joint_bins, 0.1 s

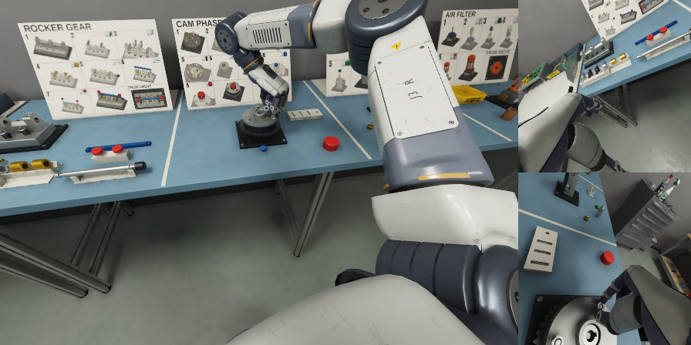R joints 122 29 -134 66 115 -115 161, 564 -354 83, 1 0 -100, -77 -64 -1, 2, tips 15 34 124, 16 58 126, 7 45 63, -10 42 56, -22 42 51. L joints 89 92 -50 123 92 -91 32, 400 400 164, 0 0 -100, -100 0 0, 96, tips 15 12 123, 21 -106 124, 4 -106 125, -13 -107 122, -28 -104 102. Torso joints 492. Base. Head -31 46. Camera 120 -41 385, 60 -35 -72, -51 -86 0

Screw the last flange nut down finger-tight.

134 134 130 147 110 138 105 9 128 126 128 128 130 129 128 128 128 128 128 128 128 128 128 128 128 128 128 128 128 128 255 128 128 128 128 128 128 128 128 128 128 128 128 128 128 128 128 128 128 128 128 128
